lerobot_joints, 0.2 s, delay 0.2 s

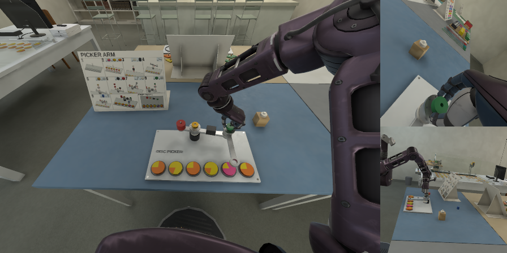R joints 127 2 -140 100 112 -78 156, 468 -82 128, 1 0 -100, 11 -99 0, 27, tips 13 19 104, 20 58 105, 4 58 106, -8 36 47, -18 35 43. Torso joints 637. Base. Camera 126 13 513, 62 12 -78, 19 -98 0
{"j1.pos": 126.6, "j2.pos": 1.9, "j3.pos": -140.4, "j4.pos": 99.8, "j5.pos": 112.2, "j6.pos": -78.4, "j7.pos": 156.1, "grip.pos": 33, "thumb_x.pos": 12.6, "thumb_y.pos": 18.7, "thumb_z.pos": 104.2, "index_x.pos": 19.7, "index_y.pos": 57.6, "index_z.pos": 104.9, "middle_x.pos": 4.3, "middle_y.pos": 58.2, "middle_z.pos": 105.6, "ring_x.pos": -8.3, "ring_y.pos": 36.5, "ring_z.pos": 46.9, "little_x.pos": -18.4, "little_y.pos": 34.9, "little_z.pos": 42.9, "t1.pos": 637.1, "forward.pos": 0.0, "left.pos": 0.0, "turn_left.pos": 0.0}

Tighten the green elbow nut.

{"j1.pos": 129.4, "j2.pos": 10.2, "j3.pos": -138.2, "j4.pos": 116.5, "j5.pos": 86.1, "j6.pos": -68.8, "j7.pos": 141.5, "grip.pos": 44, "thumb_x.pos": 13.0, "thumb_y.pos": 14.6, "thumb_z.pos": 104.2, "index_x.pos": 19.8, "index_y.pos": 62.4, "index_z.pos": 104.8, "middle_x.pos": 5.3, "middle_y.pos": 63.2, "middle_z.pos": 105.0, "ring_x.pos": -8.3, "ring_y.pos": 34.0, "ring_z.pos": 52.4, "little_x.pos": -18.4, "little_y.pos": 33.4, "little_z.pos": 47.0, "t1.pos": 636.4, "forward.pos": -0.2, "left.pos": 0.0, "turn_left.pos": 0.0}
